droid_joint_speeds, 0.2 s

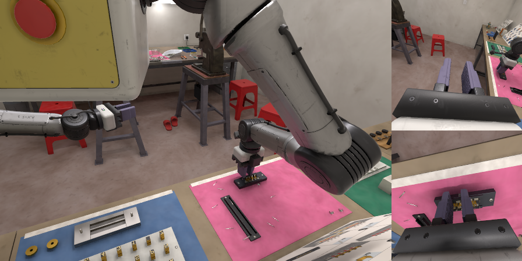R joints -26 39 -1 101 36 -73 -10, 246 -447 33, 0 0 -100, 32 -95 0, 18. L joints 28 32 -85 107 -83 -25 116, 371 -43 221, 56 -83 0, -83 -56 0, 24. Torso joints 546. Base. Camera -339 -189 554, 86 -11 -51, -10 -99 3

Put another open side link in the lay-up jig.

[-0.04, 0.04, 0.04, 0.11, 0.03, -0.07, 0.04, 0.81, 0.00, 0.00, 0.00, 0.00, 0.00, 0.00, 0.00, 0.75, 0.000, 0.000, 0.000, 0.00]
